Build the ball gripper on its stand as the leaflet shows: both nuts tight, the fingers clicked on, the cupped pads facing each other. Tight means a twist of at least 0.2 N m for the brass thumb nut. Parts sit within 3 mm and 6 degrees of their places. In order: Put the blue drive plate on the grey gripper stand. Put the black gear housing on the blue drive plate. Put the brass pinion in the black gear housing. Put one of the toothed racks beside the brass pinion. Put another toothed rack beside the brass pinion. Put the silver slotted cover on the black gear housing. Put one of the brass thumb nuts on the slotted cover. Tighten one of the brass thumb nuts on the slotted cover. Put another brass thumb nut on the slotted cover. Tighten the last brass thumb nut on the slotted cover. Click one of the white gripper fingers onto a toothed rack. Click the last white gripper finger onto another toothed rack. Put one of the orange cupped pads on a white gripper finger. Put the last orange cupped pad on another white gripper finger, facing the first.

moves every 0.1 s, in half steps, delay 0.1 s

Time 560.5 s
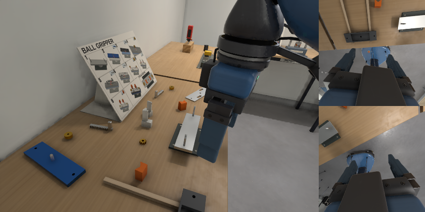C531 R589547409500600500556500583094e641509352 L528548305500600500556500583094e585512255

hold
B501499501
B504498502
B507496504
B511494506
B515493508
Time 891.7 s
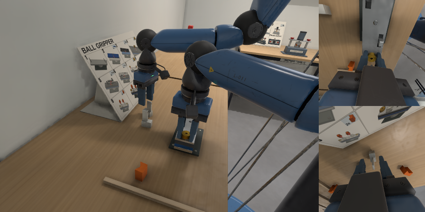C531 R493588403499600500554500584042e571513396 L525584347499600499590500457025e574519285

L500500500500522500500
L500500500500518500500
L500500500500512500500
L500498500500508500500
L500498500500508500500
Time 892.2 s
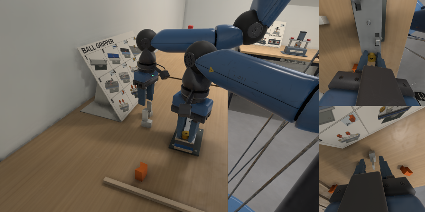C531 R493588403499600500554500584042e571513396 L525584347499600499583500444025e574519284

L500500500500510500500
L500500500500516500500
L500500500500520500500
L500500500500522500500
L500500500500522500500
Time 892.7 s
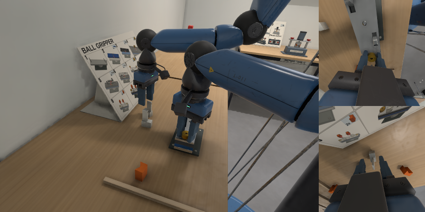C531 R493588403499600500554500584042e571513396 L525584348499600499574500433026e574519284

L500498500500522500500
L500498500500522500500
L500500500500522500500
L500500500500520500500
L500500500500518500500
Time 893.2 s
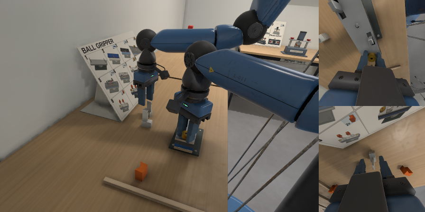C531 R493588403499600500554500584042e571513396 L525584348499600499559500419025e574519284

hold
hold
L500500500500500500515
hold
hold
hold
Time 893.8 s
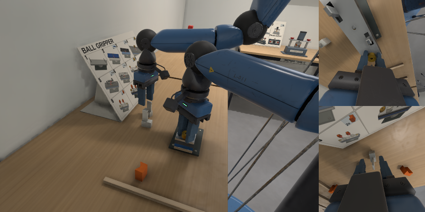C531 R493588403499600500554500584042e571513396 L525584348499600499554500416030e574519284

hold
hold
hold
L500500500500482500500
L500500500500440500500
L500500500501406502500
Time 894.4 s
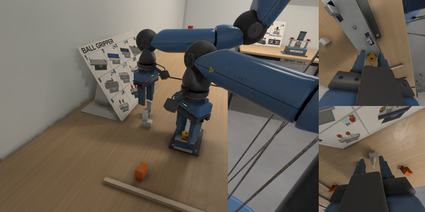C531 R493588403499600500554500584042e571513396 L525584348499600499564500423040e574519284

L499500498499394503500
L500500500499392503500
L501500502501390502500
L501500502501390502500
L498500501500390500500
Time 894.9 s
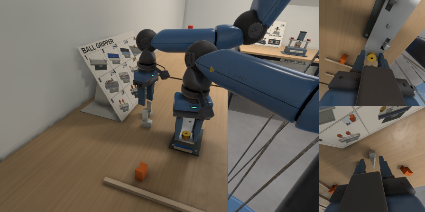C531 R493588403499600500554500584042e571513396 L525584347499600498599502515040e573519284

L498500501500392500500
L500500500501392502500
L500500500499408503500
L500500500500450500500
L500500500500486500500
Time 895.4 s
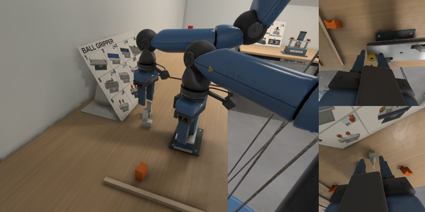C531 R493588403499600500554500584042e571513396 L525584347499600497548503588040e573519285

L500500500
hold
hold
L500500500500500500497
hold
L500500500500500500497
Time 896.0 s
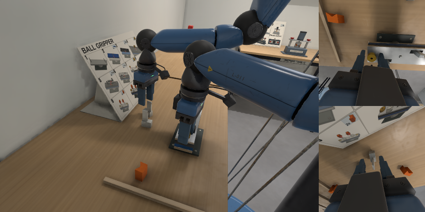C531 R493588403499600500554500584042e571513396 L525584347500600498546502589039e573519285

L500500500500500500497
L500500500500500500497
hold
L500500500500500500497
L500500500500500500497
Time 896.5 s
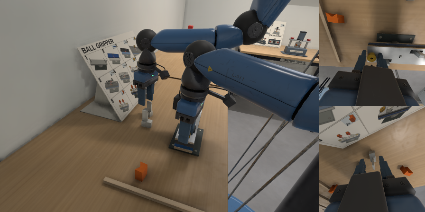C531 R493588403499600500554500584042e571513396 L525584347500600498546502589034e573519285

hold
L500500500500500500497
hold
L500500500500500500497
hold
L500500500500500500497
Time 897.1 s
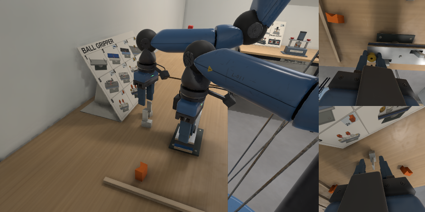C531 R493588403499600500554500584042e571513396 L525584347500600498546502589028e573519285

hold
L500500500500500500497
hold
L500500500500500500497
L500500500500500500497
L500500500500500500497
L500500500500500500497
L500500500500500500497
L500500500500500500497
L500500500500500500497
L500500500500500500497
L500500500500500500497
L500500500500512500497
L500500500500540500497
L500500500500562500500
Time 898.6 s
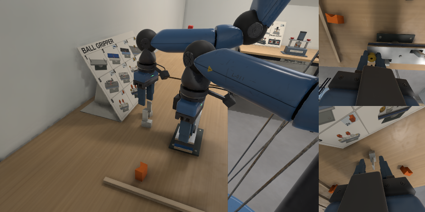C531 R493588403499600500554500584042e571513396 L525584347500600498552502585025e573519285

L502500499499564498500
L502500499497546499500
L500500500498530501500
L500500500500524500500
L500500500500526500500
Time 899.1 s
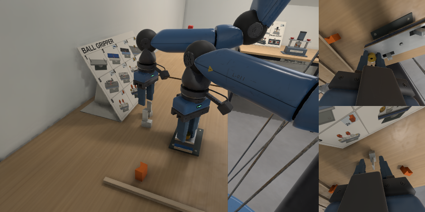C531 R493588403500600500554500584042e571513396 L525584347499600498584502554025e573519285

L502500499500542500500
L502500499500552500500
L502500499500542500500
L500500500500530500500
L498500501498526501500
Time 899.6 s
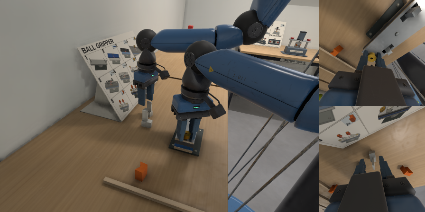C531 R493588403499600500554500584042e571513396 L525584347499600499598501521025e573519285

L499500503498524501500
L500500500500540500500
L500500500500494500500
hold
hold
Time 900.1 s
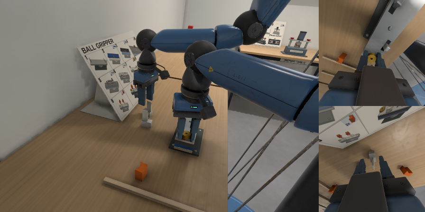C531 R493588403499600500554500584042e571513396 L525584347499600498599501511025e573519285

hold
hold
L500500500500500500515
hold
hold
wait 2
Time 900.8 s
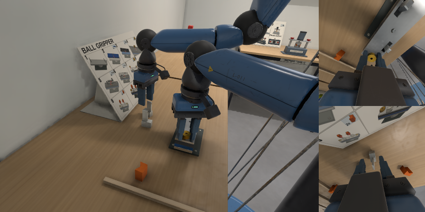C531 R493588403499600500554500584042e571513396 L525584347499600498599501511040e573519285

hold
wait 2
L500500500500482500500
L502500499500440500500
L500500500501406502500
L500500500499392503500
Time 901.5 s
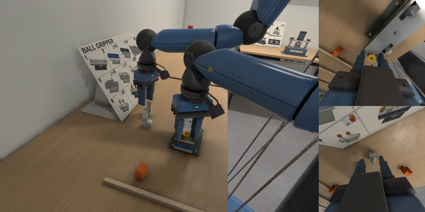C531 R493588403499600500554500584042e571513396 L525584347500600498591501541040e573519285

L500500500499390503500
L498500501501408502500
L497500499500452500500
L497500499500486500500
hold
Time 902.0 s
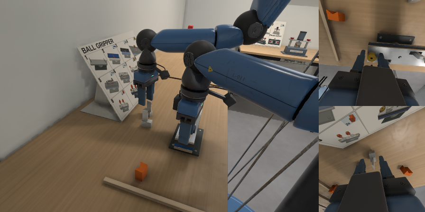C531 R493588403499600500554500584042e571513396 L525584347500600498540502592040e573519285

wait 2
L500500500500500500497
L500500500500500500497
L500500500500500500497
L500500500500500500497
hold
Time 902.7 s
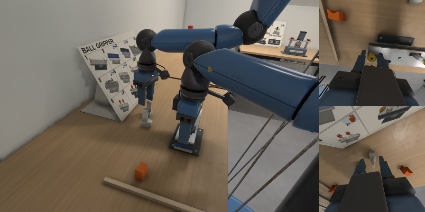C531 R493588403499600500554500584042e571513396 L525584347500600498540502592034e573519285

L500500500500500500497
hold
L500500500500500500497
hold
L502500499500500500497
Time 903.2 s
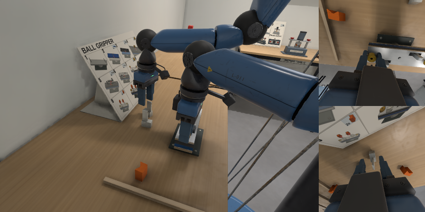C531 R493588403499600500554500584042e571513396 L525584347500600498540502592028e573519285

hold
L501500497498500501497
hold
L500500500500500500497
L500500500500500500497
L500500500500500500497
L500500500500500500497
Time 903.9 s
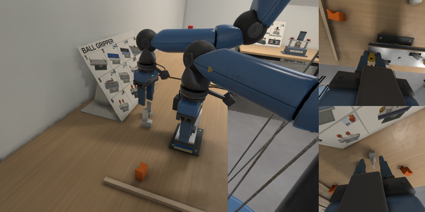C531 R493588403499600500554500584042e571513396 L525584347500600498540502592025e573519285

L500500500500500500497
L500500500500500500497
L500500500500500500497
L500500500500500500497
L500500500500500500497
L500500500500500500497
L500500500500500500497
hold
L500500500500500500497
L500500500500504500497
L500500500500512500497
L502500499500518500500
L502500499499520498500
L502500499497516499500
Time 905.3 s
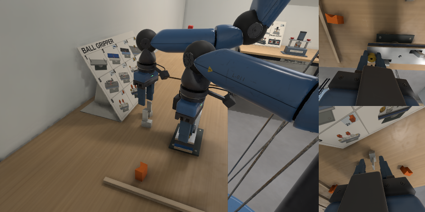C531 R493588403500600500554500584042e571513396 L525584347500600498550501587025e573519285

L502500499498510501500
L502500499500508500500
L502500499500508500500
L499500498500508500500
L499500498499508498500
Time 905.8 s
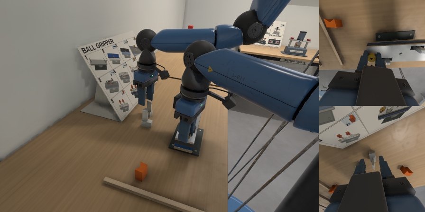C531 R493588403500600500554500584042e571513396 L525584347500600498556502583025e573519285

L500500500499508498500
L500498500500508500500
L500498500500510500500
L500500500500516500500
L500500500500520500500
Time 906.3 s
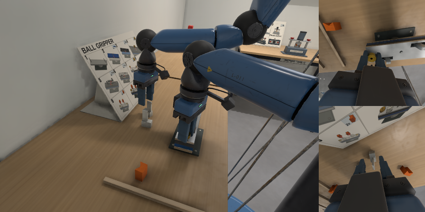C531 R493588403500600500554500584042e571513396 L525584347500600498564501577025e573519285

L500500500500522500500
L500500500498522501500
L500498500498522501500
L502500499500522500500
L502500499500522500500
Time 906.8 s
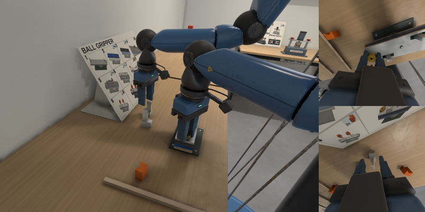C531 R493588403500600500554500584042e571513396 L525584347499600498578502562025e573519285

L500500500500522500500
L500500500500522500500
L500500500500520500500
L498500501500516500500
L498500501500512500500
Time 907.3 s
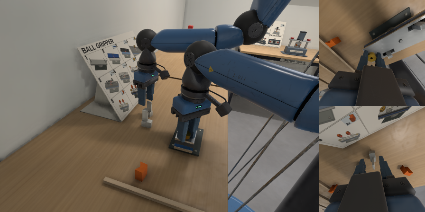C531 R493588403499600500554500584042e571513396 L525584347500600498588501547025e573519285

L500498500500510500500
L500498500500508500500
L500498500500508500500
L500498500500508500500
L500498500500508500500
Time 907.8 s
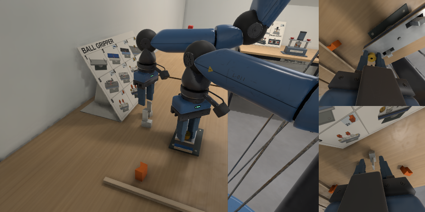C531 R493588403500600500554500584042e571513396 L525584347500600498591501540025e573519285

L500498500500508500500
L500498500498508501500
L500500500498512501500
L500500500500518500500
L502500499500522500500
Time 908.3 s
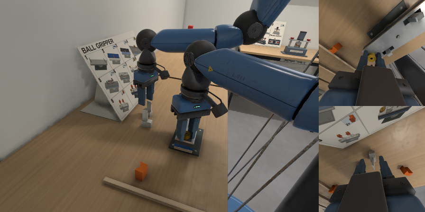C531 R493588403499600500554500584042e571513396 L525584347499600498595501531026e573519285

L501500497500522500500
L500500500500518500500
L500500500500510500500
hold
hold
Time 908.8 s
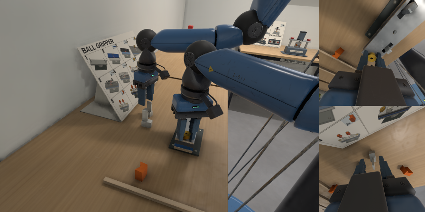C531 R493588403500600500554500584042e571513396 L525584347499600498598501518025e573519285

L500500500500500500515
hold
hold
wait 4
L500498500500500500490
L500498500502500499500
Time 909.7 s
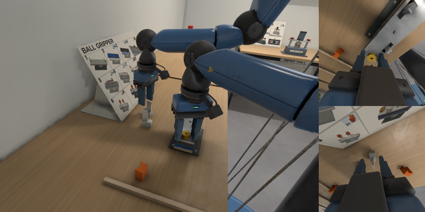C531 R493588403499600500554500584042e571513396 L525584347499600498598501518040e573519285

hold
hold
hold
hold
L500500500500500500470
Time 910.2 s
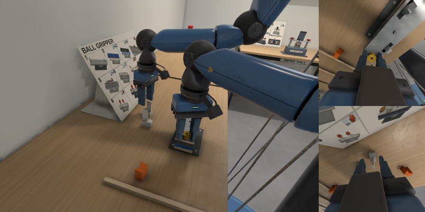C531 R493588403500600500554500584042e571513396 L525584347500600499598500518030e573519285

hold
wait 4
L500500500500502500500
L502498499500504500500
L502498499500506500500
L502498499500508500500
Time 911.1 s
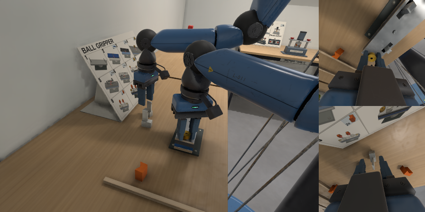C531 R493588403500600500554500584042e571513396 L525584347500600499599500517024e574519285

hold
L500498500500504500500
hold
L500500500500504500500
hold
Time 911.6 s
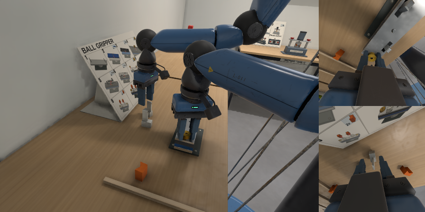C531 R493588403499600500554500584042e571513396 L525584347500600499599500513024e574519285

L500500500500504500500
hold
L500500500500504500500
L500500500500504500500
L500500500500504500500
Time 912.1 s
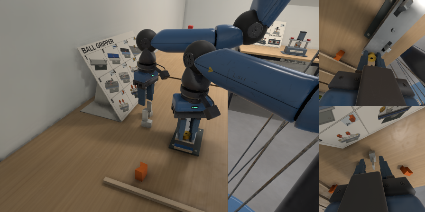C531 R493588403499600500554500584042e571513396 L525584347500600499599500511024e574519285

L500500500500504500500
L500500500500506500500
hold
L500500500500504500500
L500500500500506500500
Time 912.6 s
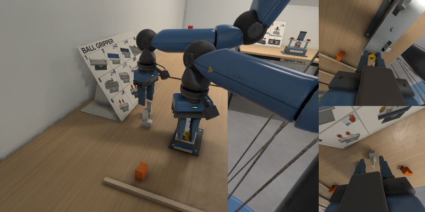C531 R493588403499600500554500584042e571513396 L525584347500600499600500508024e573519285

hold
L500500500500504500500
L500500500500506500500
hold
L500500500500504500500
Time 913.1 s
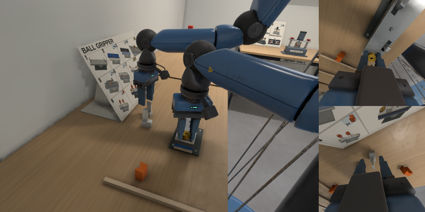C531 R493588403499600500554500584042e571513396 L525584347500600499600500505024e573519285

L500500500500504500500
L500500500500506500500
L500500500500506500500
L500500500500506500500
hold
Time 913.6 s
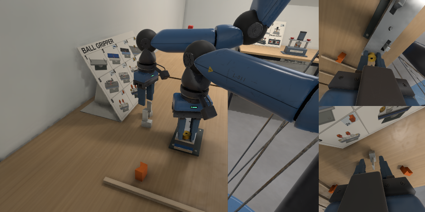C531 R493588403499600500554500584042e571513396 L525584347500600499600500502024e573519285

L500500500500504500500
L500500500500500500500
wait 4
L500500500500498500514
L500500500500498500512
hold
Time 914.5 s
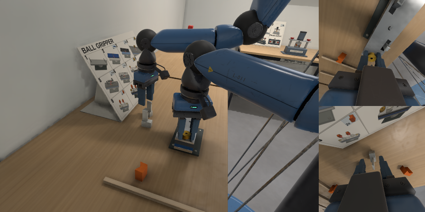C531 R493588403499600500554500584042e571513396 L525584347500600499600500501027e573519285

L500500500500500500500
hold
hold
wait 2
R500500500 L500492500
R500502500 L500484500
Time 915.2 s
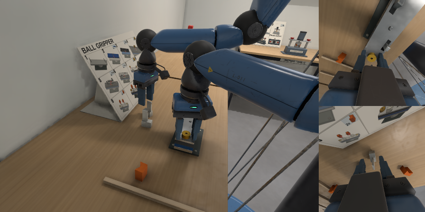C531 R493588403500600500554500584042e571513396 L525584347500600499600500502036e573519285

R500504500 L499472498
R500506500 L498464497500498500500
R501508502 L493466493500490500500
R501510502 L486474490500482500500
R500510500 L478488486500476500500
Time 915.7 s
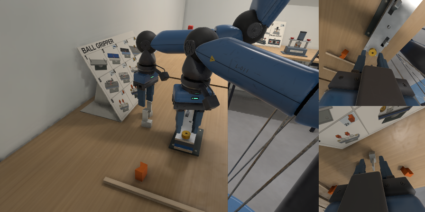C531 R493590403500600500554500584042e570513396 L524576346500600500600500507036e574519285

R500508500500500500497 L473498482500470500503
R502510499 L470502479500468500500
R502510499 L468502481500468500504
R500510500 L470502479500468500500
R500508500 L471502478500468500505
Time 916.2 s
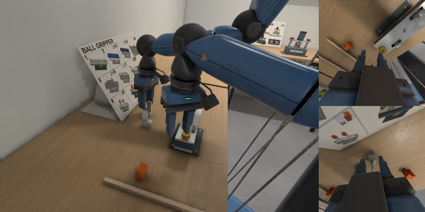C531 R493593403500600500554500584039e569513396 L516575341501600500594500535038e573519286

R500508500 L472502480500468500500
R500508500 L471502481498468501500
R500510500 L471502481498468501500
R502512499500500500497 L469502482501468502500
R502510499 L470502479501468502500
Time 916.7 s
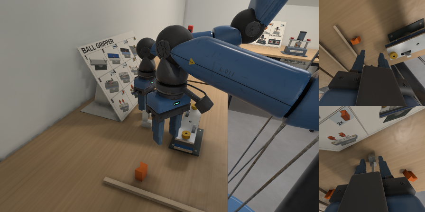C531 R493596403500600500554500584039e568513396 L508576335500600500578500562041e572519288

R503510501 L471502478500468500503
R501510502 L471502478498468501500
R500510500 L470502479498468501504
R500510500 L471502481500468500500
R500512500 L472506480500470500500
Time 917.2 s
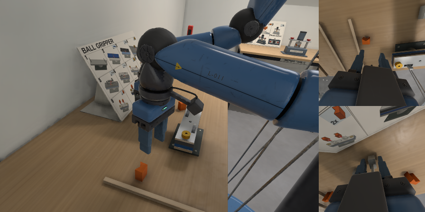C531 R493599403500600500554500584036e567512396 L499577329500600500555500583045e568519291

R498512501 L480522484500478500500
R500510500 L489538491500488500500
R500506500500500500497 L495544496500494500500
R500506500 L500542500
L501530502
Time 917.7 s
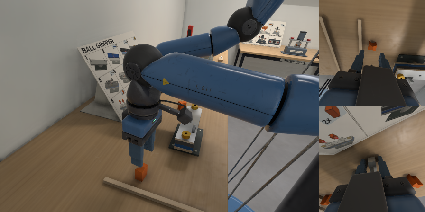C531 R493601403500600500554500584036e566512396 L496586327501600500542499591045e566519292

L501518502
L500508500
hold
hold
hold
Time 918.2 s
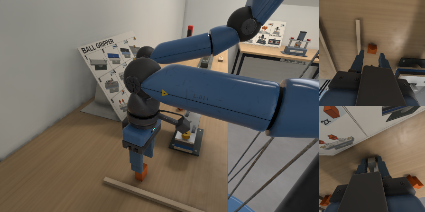C531 R493602403500600500554500584033e566511396 L496589327500600500542500591045e566519292

hold
hold
R500500500500500500467
hold
R500500500
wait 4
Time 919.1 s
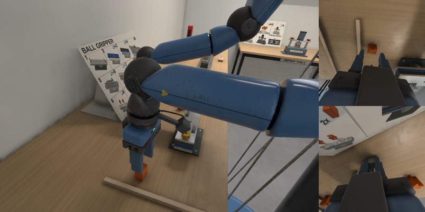C531 R493602403500600500554500584020e566511396 L496589327500600500542500591045e566519292

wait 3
R502494499
R502486499
R503472498
R503458498
R505446497
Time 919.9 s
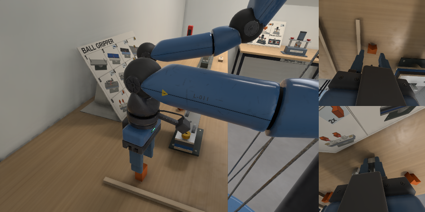C531 R493596403499600500554500584020e569513396 L496589327500600500542500591045e566519292

R508440494500498500500
R517440489500494500500
R530448480500492500500
R543456471500492500500
R552460466499490498500
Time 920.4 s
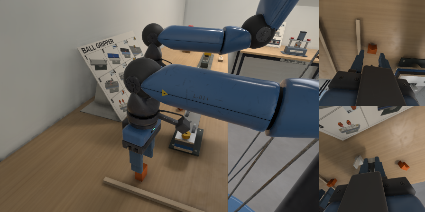C531 R500581399499600500550501587020e580516394 L496589327500600500542500591045e566519292

R555462464499488498500
R555464464500488500500
R555470464500490500500
R557478462499490498500
R560490460499490498500
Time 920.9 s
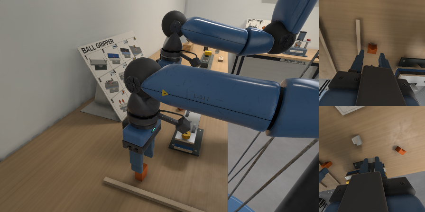C531 R515572389499600500540501592020e595519392 L496589327500600500542500591045e566519292

R561498462499490498500
R556502465500492500500
R548506468500492500500
R534514475
R520522487499496498500
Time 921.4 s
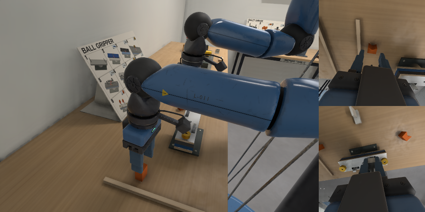C531 R529573380499600500533500594020e608519394 L496589327500600500542500591045e566519292

R510520493 L500500500
R502514496
hold
R500502500
hold
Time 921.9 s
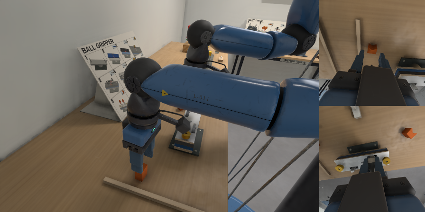C531 R531577379500600500532501595020e609519394 L496589327500600500542500591045e566519292

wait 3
R502500499
R503502498
R502504499
hold
R500502500
